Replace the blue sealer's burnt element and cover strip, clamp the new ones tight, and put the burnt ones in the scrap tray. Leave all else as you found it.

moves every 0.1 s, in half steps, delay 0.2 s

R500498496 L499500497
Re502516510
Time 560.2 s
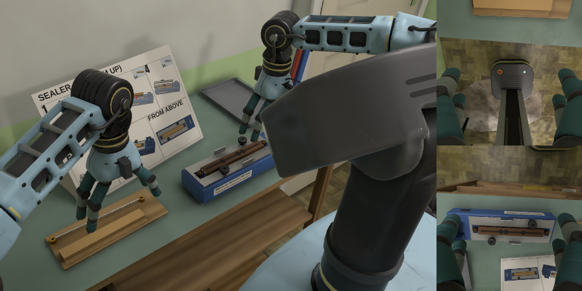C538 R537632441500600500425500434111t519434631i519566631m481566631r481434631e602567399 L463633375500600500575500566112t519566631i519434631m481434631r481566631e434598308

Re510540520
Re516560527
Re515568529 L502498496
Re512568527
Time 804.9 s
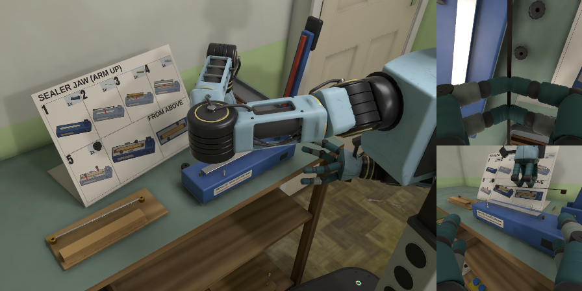C538 R568667449402502519519499598111t519434631i519566631m481566631r481434631e698666435 L510664475501600499417501556000t519505608i519494608m481494608r481505608e505609399

L498500532501466503500
L500500533502464501500
L502502534500464500500
L504502535500464500500
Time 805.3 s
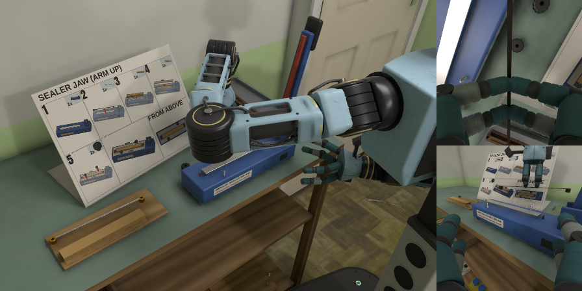C538 R568667449402502519519499598111t519434631i519566631m481566631r481434631e698666435 L509664481500600499407500538000t519505608i519494608m481494608r481505608e504614405

L503502537500464500500
L502504538501462503500
L501504540501462503500
L505504542501462503500
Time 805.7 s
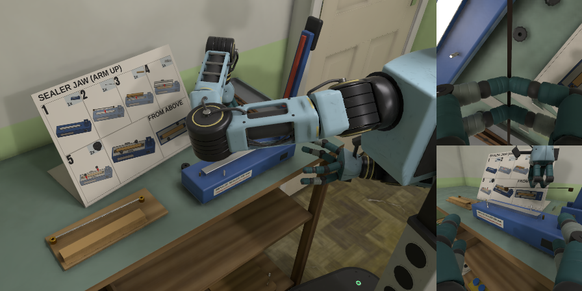C538 R568667450402502519519499598111t519434631i519566631m481566631r481434631e698666435 L509665487501600499401501517000t519505608i519494608m481494608r481505608e505619411

L506502545502464501500
L508502545502464501500
L509502548502464501500
L510504549500462500500
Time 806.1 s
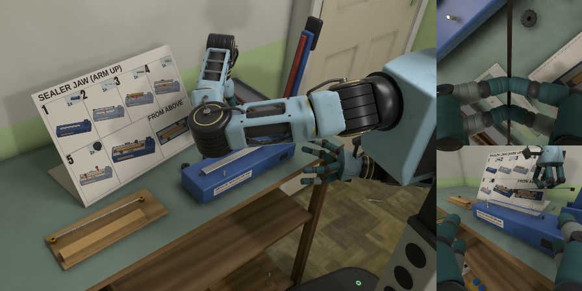C538 R568667450402502519519499598111t519434631i519566631m481566631r481434631e698666435 L509666494500600499400500495000t519505608i519494608m481494608r481505608e506622419

L513506552500462500500
L512508554499462502500
L513508557501464503500
L514508555501464503500
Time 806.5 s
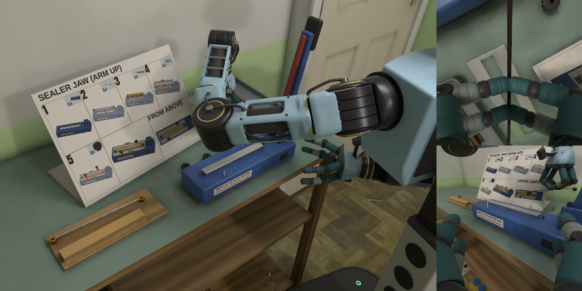C538 R568667450402502519519499598111t519434631i519566631m481566631r481434631e698666435 L511667503501600499404500473000t519505608i519494608m481494608r481505608e508626427

L516510556502466501500
L518512557502474501500
L518514561502482501500
L521514565502488501500
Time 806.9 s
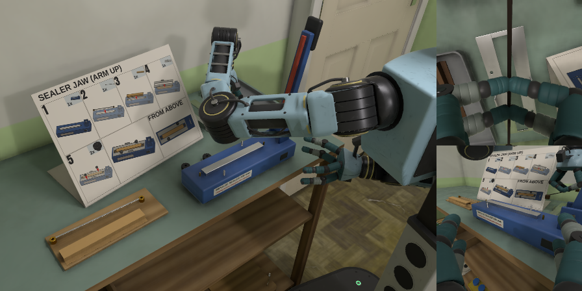C538 R568667450402502519519499598111t519434631i519566631m481566631r481434631e698666435 L513669513500600499412500453000t519505608i519494608m481494608r481505608e511628437

L522512566502488501500
L523512568501490503500
L522514567501490503500
L521516565501492503500
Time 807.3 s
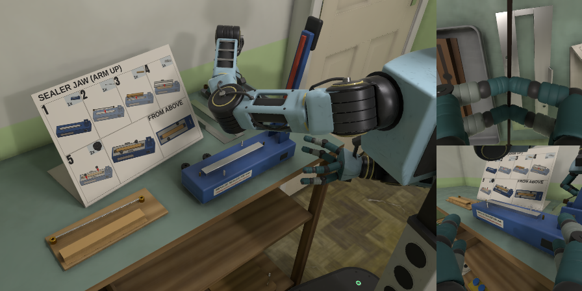C538 R568667450402502519519499598111t519434631i519566631m481566631r481434631e698666435 L516671524501600499416500446000t519505608i519494608m481494608r481505608e516628448

L519516559504492502500
L517518554
L513524548
L511528543
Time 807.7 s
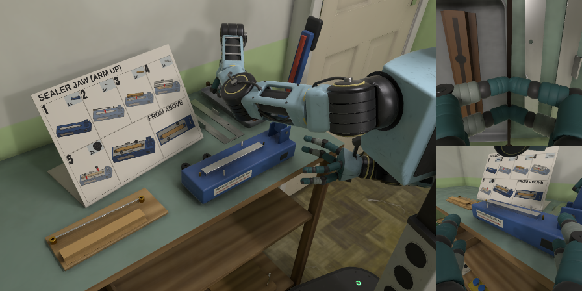C538 R568667450402502519519499598111t519434631i519566631m481566631r481434631e698666435 L519674535500600499419499441000t519505608i519494608m481494608r481505608e524626459

L512530536502500501500
L509522524
hold
hold
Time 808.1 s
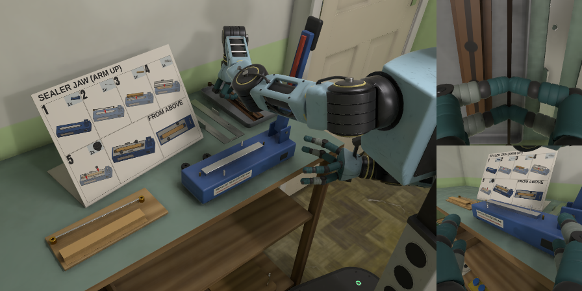C538 R568667450402502519519499598111t519434631i519566631m481566631r481434631e698666435 L521679542500600499420500440000t519505608i519494608m481494608r481505608e531624466

hold
hold
hold
L502506501
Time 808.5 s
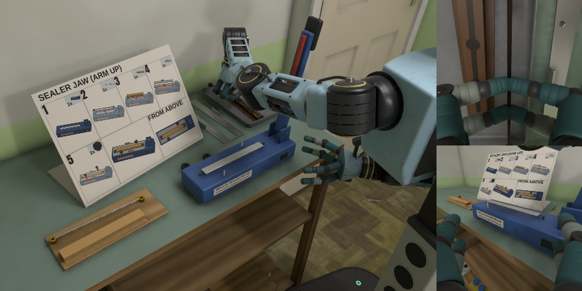C538 R568667450402502519519499598111t519434631i519566631m481566631r481434631e698666435 L521680543500600500420500441000t519505608i519494608m481494608r481505608e533624468

L500516500
L501522498
L501524498
L503522499
L503522499
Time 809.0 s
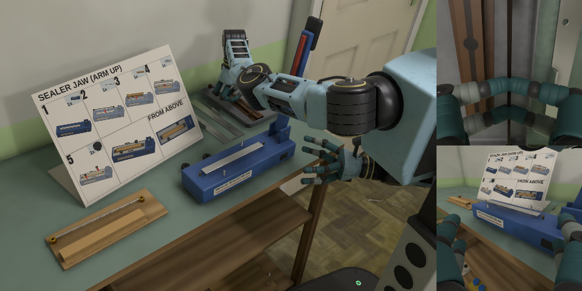C538 R568667450402502519519499598111t519434631i519566631m481566631r481434631e698666435 L521683543500600500420500441000t519505608i519494608m481494608r481505608e534625468

hold
L502508496
hold
hold
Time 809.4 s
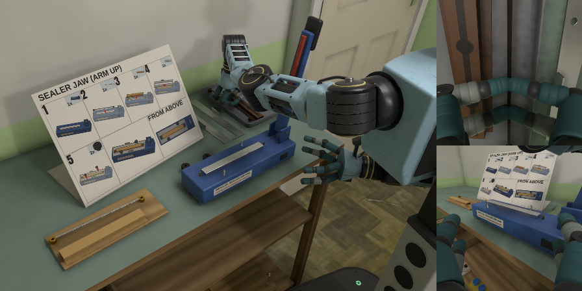C538 R568667450402502519519499598111t519434631i519566631m481566631r481434631e698666435 L521686543500600499420500441000t519505608i519494608m481494608r481505608e535626468

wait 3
L503500499
hold
L503502499
hold
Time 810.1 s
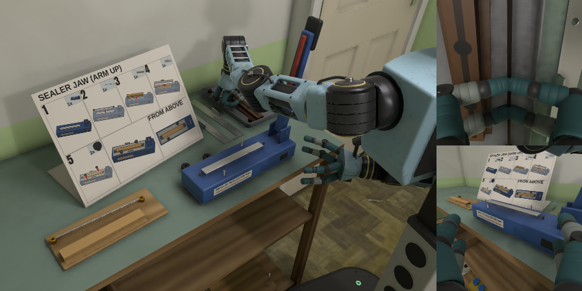C538 R568667450402502519519499598111t519434631i519566631m481566631r481434631e698666435 L521687543500600500420500441000t519505608i519494608m481494608r481505608e535626468

L503502497
L503502499
L503502499
L503502499
